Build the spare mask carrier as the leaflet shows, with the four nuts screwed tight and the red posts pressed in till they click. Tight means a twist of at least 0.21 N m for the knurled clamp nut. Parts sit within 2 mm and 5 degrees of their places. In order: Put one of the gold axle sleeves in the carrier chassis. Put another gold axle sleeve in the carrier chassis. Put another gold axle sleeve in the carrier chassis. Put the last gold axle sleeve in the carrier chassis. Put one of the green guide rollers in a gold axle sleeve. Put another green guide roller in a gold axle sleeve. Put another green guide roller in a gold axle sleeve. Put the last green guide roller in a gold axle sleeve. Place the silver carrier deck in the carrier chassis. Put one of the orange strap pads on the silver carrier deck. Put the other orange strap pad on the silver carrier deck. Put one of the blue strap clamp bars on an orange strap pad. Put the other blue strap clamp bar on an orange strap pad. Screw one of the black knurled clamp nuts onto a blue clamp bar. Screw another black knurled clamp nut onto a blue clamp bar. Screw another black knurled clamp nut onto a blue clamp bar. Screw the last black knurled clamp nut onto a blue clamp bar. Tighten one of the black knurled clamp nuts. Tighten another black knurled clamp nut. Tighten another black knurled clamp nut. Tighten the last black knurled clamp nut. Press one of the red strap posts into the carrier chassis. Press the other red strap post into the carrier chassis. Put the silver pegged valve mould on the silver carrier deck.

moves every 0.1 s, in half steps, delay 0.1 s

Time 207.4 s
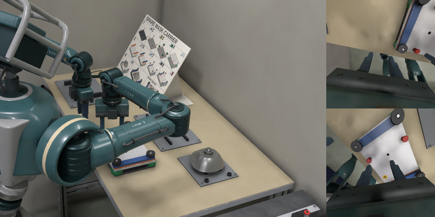C530 R473731599500600500599500515052e522678538 L440730624500600500542500409043e370662650

R620490477500488500500
R620490477500488500500
R617490478500488500500
R618490476500488500500
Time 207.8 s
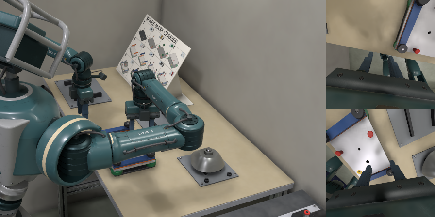C530 R499729594500600500597500524052e528678523 L440730625500600500542500409043e370662650

R618490476500486500500
R620488477501486498500
R619488479500486497500
R617490478498488499500
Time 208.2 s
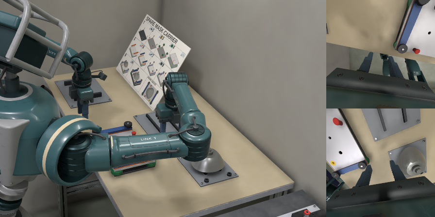C530 R525726589500600500594500533052e531677514 L440730624500600500542500409043e370662650

R614490478500488500500
R596492482501488498500
R570494486501490498500
R542496492501492498500
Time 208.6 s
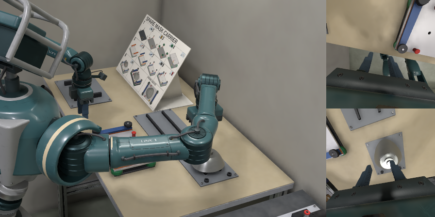C530 R549725585499600500591501542052e531677512 L440730624500600500542500409043e370662650

R517498498
hold
hold
hold
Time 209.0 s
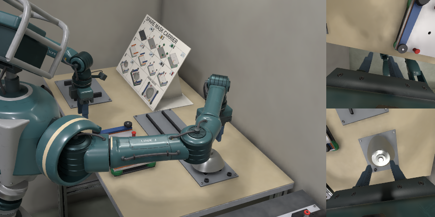C530 R551724585500600500590500544052e531677512 L440730625500600500542500409043e370662650

hold
R499502502
hold
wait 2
R499524504
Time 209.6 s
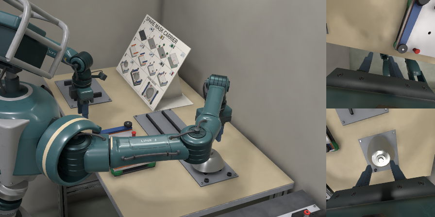C530 R551725585500600500590500544052e531677512 L440730625500600500542500409043e370662650

R499548507
R501554506e499514507
R500542503
R499524502
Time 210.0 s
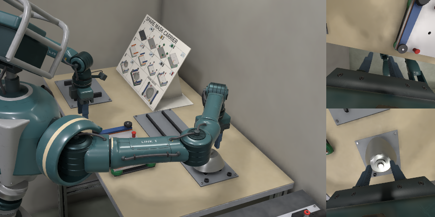C530 R551734586500600500590500544052e531680513 L440730625500600500542500409043e370662650

hold
hold
hold
R500500500500500500460
R500500500500500500460
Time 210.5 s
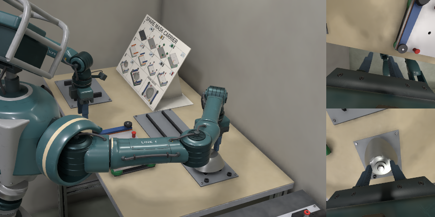C530 R551736586500600500590500544051e531680513 L440730625500600500542500409043e370662650

R500500500500500500460
R500500500500500500462
hold
hold
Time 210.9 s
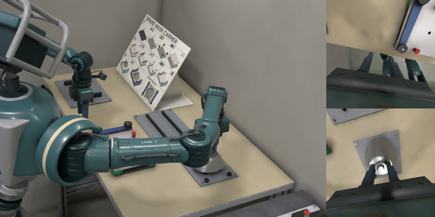C530 R551736586500600500590500544032e531680513 L440730625500600500542500409043e370662650

R500488500
R500470500
R494446501
R483432502
R461436507
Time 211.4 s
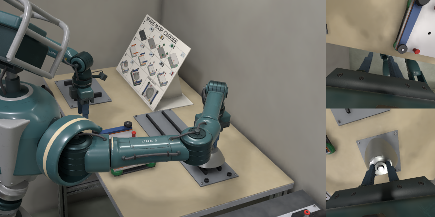C530 R550727586500600500590500544032e531677513 L440730625500600500542500409043e370662650

R428458514500500500500
R407478518
R400488518
R400486518
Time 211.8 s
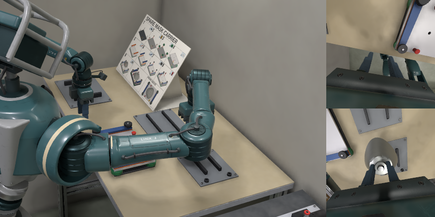C530 R532722589500600500590500544032e530675514 L440730625500600500542500409043e370662650

R400486518
R401486519
R402488517
R400488518e487486543
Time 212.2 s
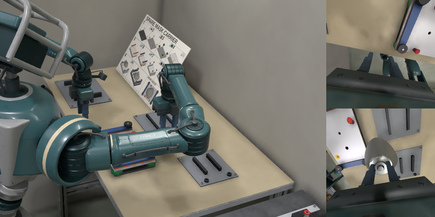C530 R510720593500600500590500543032e529674520 L440730625500600500542500409043e370662650

R400488518498500499500e484484546
R402488517e482488549
R402486517e478492554
R409496515e476496553
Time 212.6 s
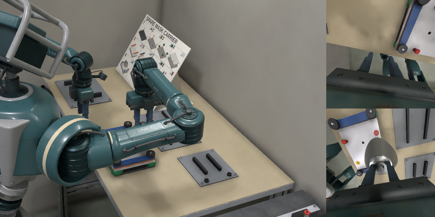C530 R486718597500600500590500543032e525672531 L440730625500600500542500409043e370662650

R420518514e479500542
R446536511
R475542506
R494532501
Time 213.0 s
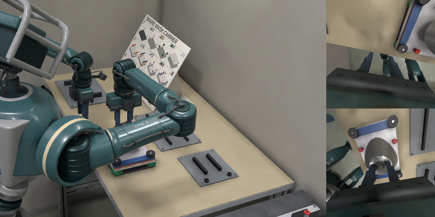C530 R476725599500600500590500543032e521674538 L440730625500600500542500409043e370662650

R500514497
hold
R500494500
hold
hold
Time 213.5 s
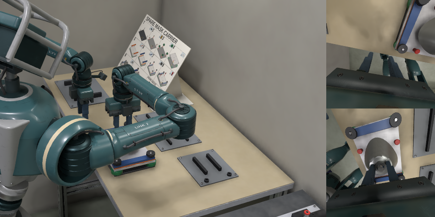C530 R476728599500600500590500543032e522675538 L440730625500600500542500409043e370662650

hold
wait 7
R500492500502500501500
R500490500504500501500
R500496500
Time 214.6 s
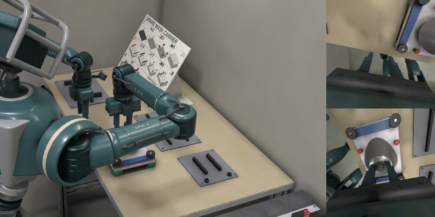C530 R477727599500600501590500544032e522675538 L440730625500600500542500409043e370662650

R500504500
R500510500
R500510500
R500508497
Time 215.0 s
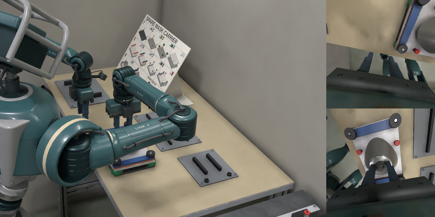C530 R477730599499600501590500544032e522677538 L440730625500600500542500409043e370662650

R500508497
R500510500
R500508500
R500506500
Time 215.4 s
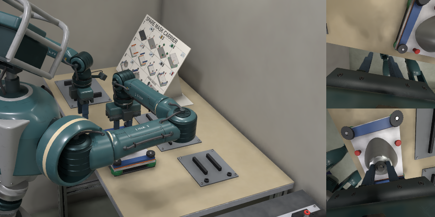C530 R477733599500600501590500544032e522678537 L440730625500600500542500409043e370662650

R500502500
hold
hold
R500506500500500500512
hold
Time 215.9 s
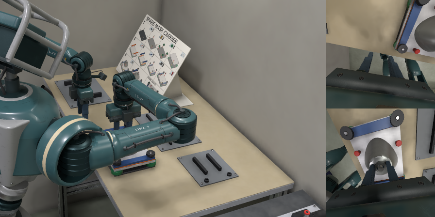C530 R477733599499600502590500544034e522679537 L440730624500600500542500409043e370662650

hold
hold
R498490499 L492492507
R500472497 L478480518
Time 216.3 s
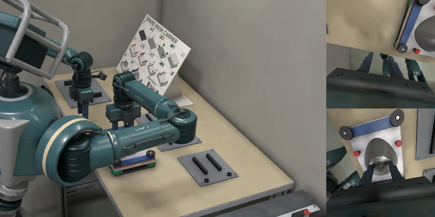C530 R477733599499600501590500544044e522679537 L439729625500600500542500409043e369662650

R510452490 L461464533
R526438477 L442450548
R544436461 L431440558
R562442444 L427436560e412496482
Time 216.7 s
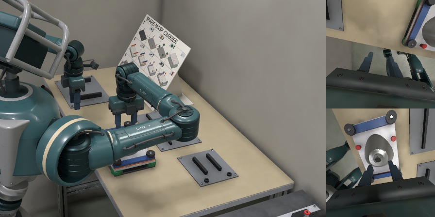C530 R484719592500600502590500544044e525673531 L426718637501600500542500409043e353661649

R568450439 L438444553e431494481
R568456439497500500500 L453460540
R556466448 L473478525
R541476464 L489490511
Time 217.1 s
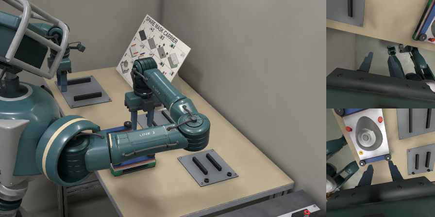C530 R496711581500600501590500543044e530670515 L417710644501600500542500409043e342661645

R523488480498500499500
R509496492
hold
hold
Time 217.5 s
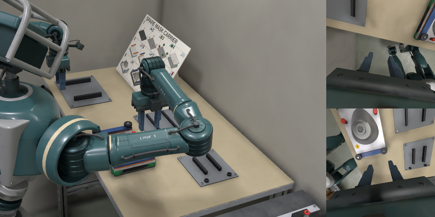C530 R499710579500600500590500544044e530670512 L417710644500600500542500409043e342661645

hold
hold
hold
hold
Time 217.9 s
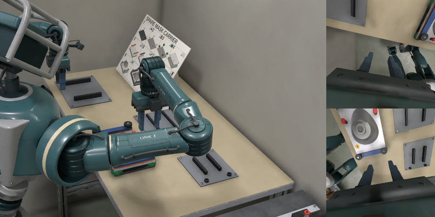C530 R499710579500600500590500543044e530670512 L417710644500600500542500409043e342661645

hold
hold
hold
hold
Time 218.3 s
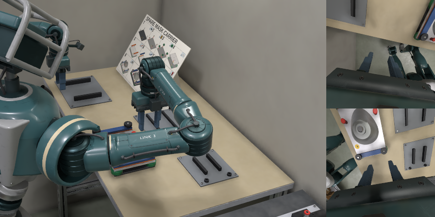C530 R499710579500600500590500543044e530670512 L417710644500600500542500409043e342661645

done
